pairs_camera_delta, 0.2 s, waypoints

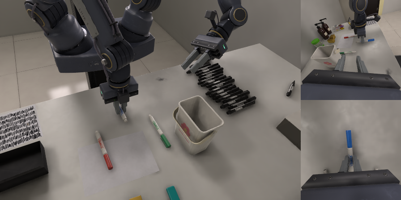R -104 32 690, -7 68 73, 89 -28 35, 13. L 129 -109 651, -68 73 -6, -49 -38 78, 34. Camera 556, 7 -68 -73

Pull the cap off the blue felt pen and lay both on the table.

R: position x=+2 y=-14 z=-13 rotation rx=+2.2 ry=+4.7 rz=+4.1 grip=-13 | L: position x=+11 y=-23 z=-6
